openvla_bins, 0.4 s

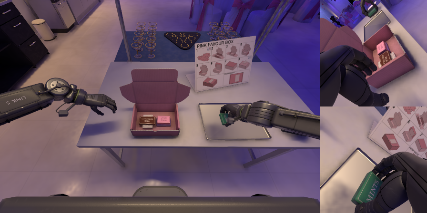R 307 55 596, 0 60 80, -3 -80 60, 55, tips 14 4 105, 18 72 105, 3 72 105, -11 72 102, -23 67 92. L -241 27 579, 17 57 81, -97 24 4, 44, tips 13 -11 104, 17 -68 105, 4 -68 105, -10 -68 102, -23 -70 92. Base. Head 0 53. Camera 1414, 0 -60 -80

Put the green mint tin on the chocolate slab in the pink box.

78 123 131 128 130 129 128 126 128 128 128 128 128 128 128 128 129 127 128 128 128 128 128 128 128 128 128 128 139 128 128 128 128 128 128 128 128 128 128 128 128 128 128 128 128 128 128 128 128
